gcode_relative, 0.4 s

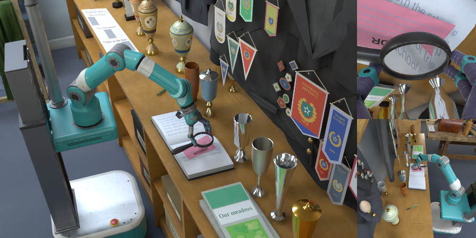R 481 -358 868, 28 -30 -91, 80 60 4, 74, tips 0 -47 122, 10 43 123, -10 39 123. Camera 66 -1652 2079, 19 75 -63, 96 -28 -5

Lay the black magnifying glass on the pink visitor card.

G91 G1 X0.8 Y0.7 Z-26.8 A-0.2 B-0.1 C0.0 S58.9
